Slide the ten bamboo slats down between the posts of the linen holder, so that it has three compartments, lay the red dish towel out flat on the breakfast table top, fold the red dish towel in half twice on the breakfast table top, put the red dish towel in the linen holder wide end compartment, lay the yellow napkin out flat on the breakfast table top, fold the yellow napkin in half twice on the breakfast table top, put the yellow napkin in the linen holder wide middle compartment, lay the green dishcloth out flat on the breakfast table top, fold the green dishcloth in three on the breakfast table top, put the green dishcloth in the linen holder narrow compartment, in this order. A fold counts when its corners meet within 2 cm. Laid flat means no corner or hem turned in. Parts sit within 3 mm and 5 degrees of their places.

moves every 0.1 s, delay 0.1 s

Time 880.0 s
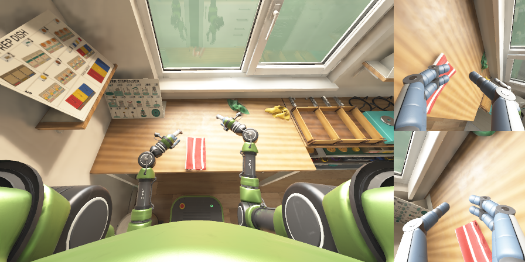C558 R536666375472566569572563469036t500473646i512526647m488526647e554654246 L472667346538564567550425543036t500527646i512474646m488474646e444650215 E500558

R513485503510519516500 L471483521508479490500
R511486501509519516500 L473484520507479490500
R510488499507519516500 L476486518505480490500
R508490497506519515500 L479488517504480490500
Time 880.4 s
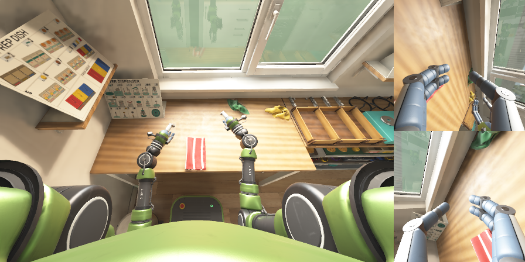C558 R541660377478552583551579464036t500473646i512526647m488526647e553654240 L461661355526552581528415545036t500527646i512474646m488474646e445650215 E500558

R506492496504519515500 L481490515502481490500
R503494494502518515500 L484492513500481490500
R501497493499517515500 L487495510497483491500
R499499491497517515500 L490498507495484491500
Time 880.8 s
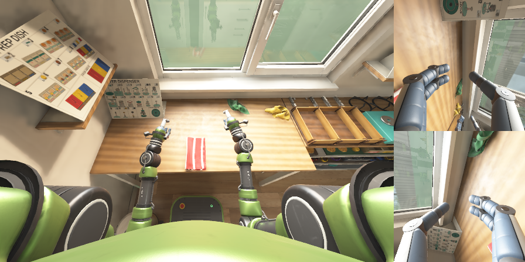C558 R543658376486546588532586460036t500473646i512526647m488526647e553654234 L455658359516548586511412547036t500527646i512474646m488474646e443650217 E500558

R496502489495516514500 L493500504494485491500
R494505486493514513500 L496502502492486491500
R491507485491513513500 L499504500490488491500
R490508485489512512500 L502507497488489492500
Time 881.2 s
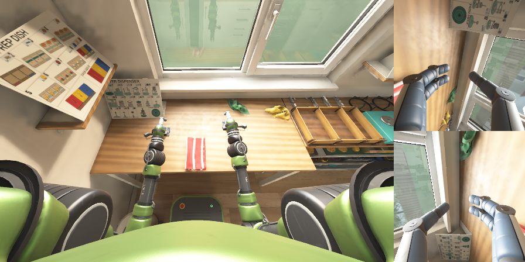C558 R542659373494549587508587451036t500473646i512526647m488526647e555653231 L452658362506553585492416553036t500527646i512474646m488474646e441651219 E500558

R487510484487510512500 L506510495487491492500
R485512483485508511500 L510513493486493493500
R482514481484507510500 L512515491485495493500
R481516480483505509500 L514515489483496494500
